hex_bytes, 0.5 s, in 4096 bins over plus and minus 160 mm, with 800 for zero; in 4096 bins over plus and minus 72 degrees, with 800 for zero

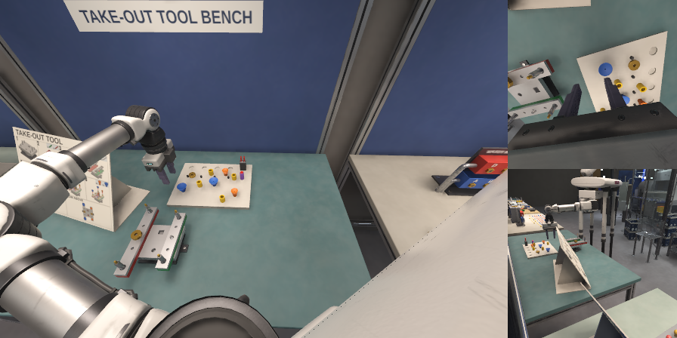R -300 488 468, 0 100 -1, 9 1 100, 43. Base. Camera 628, 0 70 72, 100 0 0

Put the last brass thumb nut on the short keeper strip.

70FCEBA857FA7F94449B4800800800
